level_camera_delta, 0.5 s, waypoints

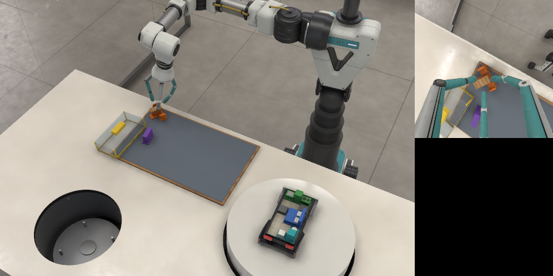R -232 1298 1351, -21 98 6, 83 21 -51, 38, tips 0 -26 199, 22 13 200, -22 13 200. Base. Camera 1374, -2 75 67, 100 3 0

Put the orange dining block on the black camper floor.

R498522501500500500501t500501500i499499500m501499500
